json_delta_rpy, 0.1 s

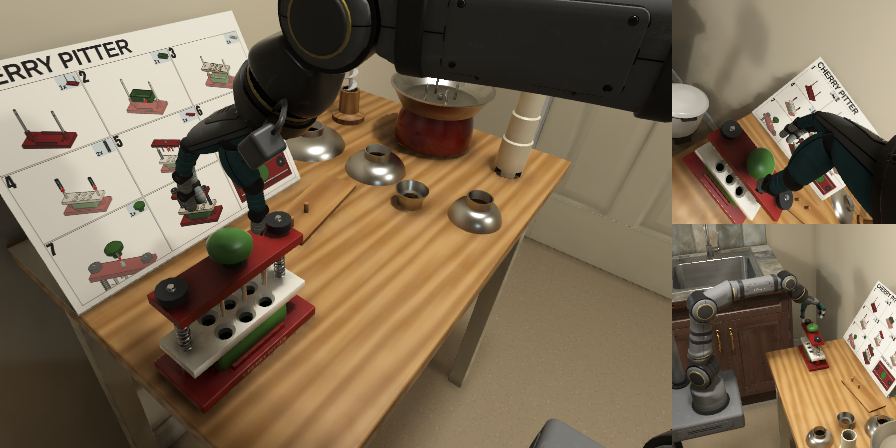R 507 91 201, 0 0 -100, 99 14 0, 62, tips 13 3 105, 20 76 106, 5 79 106. Base. Camera 230 303 456, 45 -64 -62, -79 -61 5

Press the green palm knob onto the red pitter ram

{"arm": {"position": {"x": -7.4, "y": -1.8, "z": 12.6}, "grip": 0.99, "middle": {"middle_x": 0.0, "middle_y": -1.4, "middle_z": -0.4}}}
